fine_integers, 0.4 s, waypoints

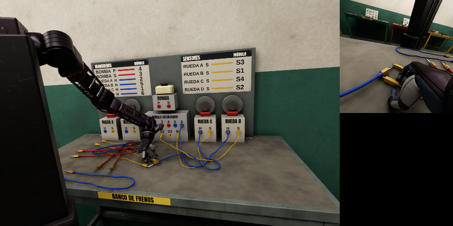R 120 -466 -2, -41 -22 -89, -47 88 0, 12, tips 14 22 90, 14 57 91, 5 36 62, -9 34 56, -18 33 50. Base. Camera -688 -199 423, 88 -41 -22, -44 -90 -7
11998,-46648,-158,6470,-25902,1567,1233,1432,2174,9049,1434,5716,9129,530,3618,6228,-852,3391,5568,-1787,3296,5048,0,0,0

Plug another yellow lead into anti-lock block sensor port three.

11989,-46644,-162,6472,-25898,1559,502,1432,2676,9048,1497,5056,9139,531,3652,6165,-852,3393,5553,-1773,3297,5024,10,9,3
